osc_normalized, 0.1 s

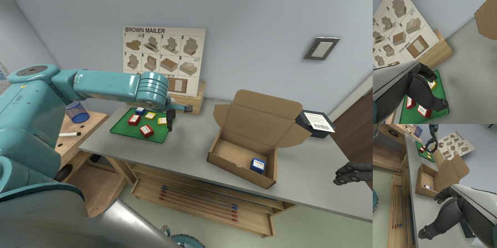R 410 -270 1033, 1 0 -100, 50 86 1, 85, tips 15 -3 124, 21 97 125, 4 97 125. L 446 271 992, 0 0 -100, -88 -47 0, 63, tips 15 -8 125, 21 -85 126, 4 -86 126. Base. Head 29 44. Camera 152 39 1336, 63 35 -70, 48 -88 0

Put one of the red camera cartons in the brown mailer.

[0.000, 0.000, 0.000, 0.000, 0.000, 0.000, -0.76, 0.000, 0.000, 0.000, 0.000, 0.000, 0.000, 0.000, 0.000, 0.000, -0.035, 0.143, -0.013, -0.006, 0.005, 0.202, -0.37, 0.000, 0.000, 0.000, 0.000, 0.000, 0.000, 0.000, 0.000, 0.000, 0.000, 0.000, 0.000, 0.000, 0.000]
